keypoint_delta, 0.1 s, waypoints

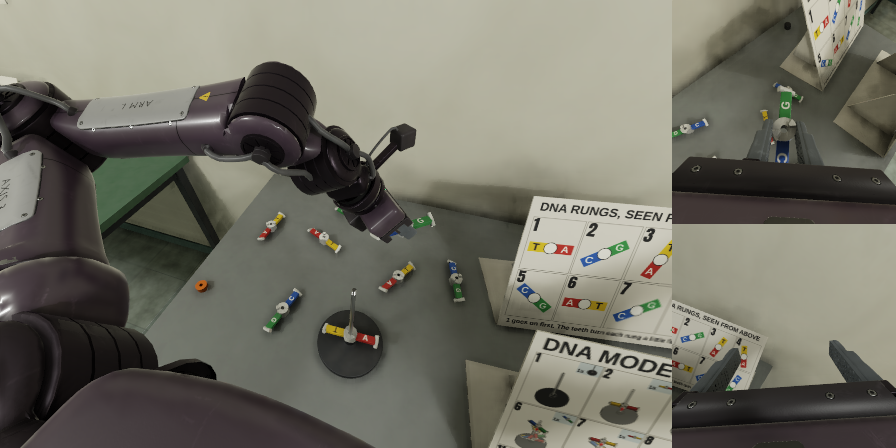R 794 166 36, 8 20 98, 90 -43 2, 110. L 111 338 311, 61 76 23, 35 0 -94, 27. Base. Head 26 47. Camera 619, -1 73 68, 100 1 0

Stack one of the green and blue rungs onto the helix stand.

R493495498499499499499500500 L494499499491499525510499474 B446551499 E496500
